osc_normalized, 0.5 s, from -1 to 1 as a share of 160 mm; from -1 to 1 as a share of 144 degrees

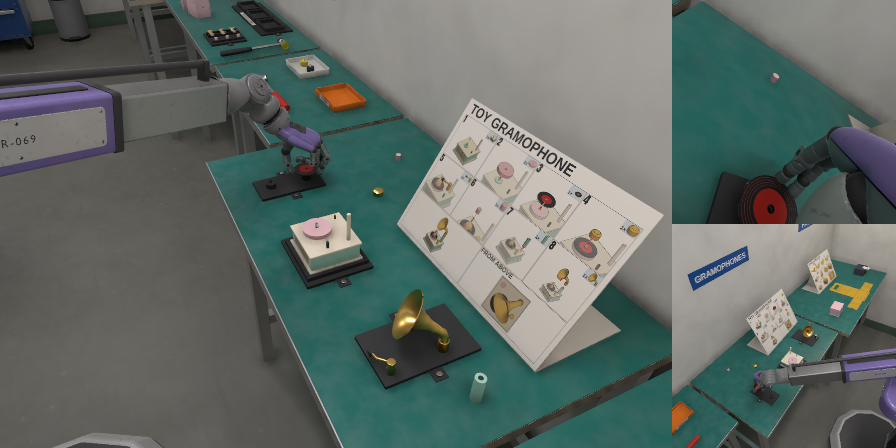R 744 318 41, 0 0 -100, 93 -35 0, 51, tips 16 13 122, 23 81 123, 6 78 123, -8 31 77, -18 32 69. Base. Camera 375 -658 692, 33 71 -62, 91 -42 -1

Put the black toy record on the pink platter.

[-0.091, -0.288, 0.145, -0.001, 0.000, 0.012, -0.06, 0.000, 0.000, 0.000, 0.000, 0.000, 0.000, 0.000, 0.000, 0.000, 0.000, 0.000, 0.000, 0.000, 0.000, 0.000, 0.000, 0.000, 0.000]
